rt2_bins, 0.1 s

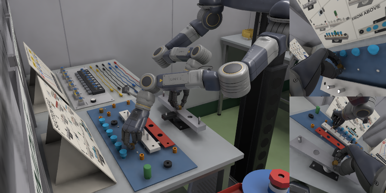R 382 -4 72, 0 0 -100, 100 0 0, 12, tips 14 33 124, 24 61 126, 6 59 125, -10 43 56, -22 42 51. L 651 88 24, 0 0 -100, -87 -50 0, 12, tips 15 -33 124, 24 -61 125, 6 -60 125, -10 -40 60, -21 -40 54. Base. Camera 946 848 625, -38 -81 -45, -90 44 -3

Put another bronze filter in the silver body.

0 128 128 129 128 128 128 215 128 126 128 128 130 128 128 130 128 128 128 128 128 128 128 128 128 128 128 128 128 254 128 128 128 128 128 128 128 128 128 128 128 128 128 127 127 128 128 128
